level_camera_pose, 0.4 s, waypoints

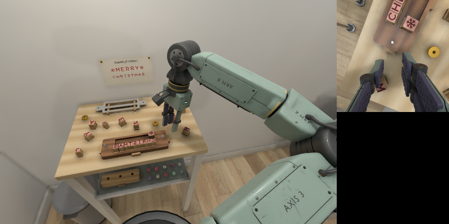R 11 404 370, -13 99 -9, -59 0 81, 30. Base. Camera 476, 0 68 73, 100 0 0
R503601343487599491441500581030 B500500500

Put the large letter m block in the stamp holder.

R515602345498600498419500559034
